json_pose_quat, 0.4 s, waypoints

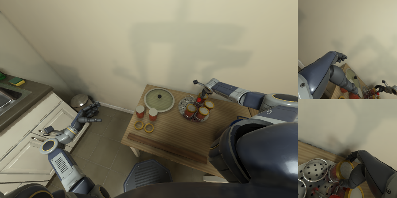R 518 -580 107, -5 -4 -100, 66 -75 -1, 63, tips 15 7 124, 24 85 125, 6 86 125, -10 43 56, -22 42 51. L 453 193 255, 17 -98 -7, -98 -17 0, 96, tips 15 12 123, 21 -106 124, 4 -106 125, -12 -107 121, -27 -103 103. Base. Camera 107 -20 743, 60 -14 -79, -23 -97 0
{"right": {"position": [0.518, -0.580, 0.107], "rotation": [0.007, 0.935, 0.354, -0.031], "gripper": 0.063, "thumb": [0.015, 0.007, 0.124], "index": [0.024, 0.085, 0.125], "middle": [0.006, 0.086, 0.125], "ring": [-0.010, 0.043, 0.056], "little": [-0.022, 0.042, 0.051]}, "left": {"position": [0.453, 0.193, 0.255], "rotation": [0.437, 0.561, -0.471, 0.522], "gripper": 0.096, "thumb": [0.015, 0.012, 0.123], "index": [0.021, -0.106, 0.124], "middle": [0.004, -0.106, 0.125], "ring": [-0.012, -0.107, 0.121], "little": [-0.027, -0.103, 0.103]}, "base": [0.000, 0.000, 0.000]}

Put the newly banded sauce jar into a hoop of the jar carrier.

{"right": {"position": [0.517, -0.579, 0.108], "gripper": 0.070, "thumb": [0.015, 0.003, 0.124], "index": [0.024, 0.089, 0.126], "middle": [0.006, 0.090, 0.126], "ring": [-0.010, 0.042, 0.056], "little": [-0.021, 0.041, 0.051]}, "left": {"index": [0.021, -0.105, 0.124], "little": [-0.027, -0.105, 0.102]}, "base": [0.000, 0.000, 0.001]}
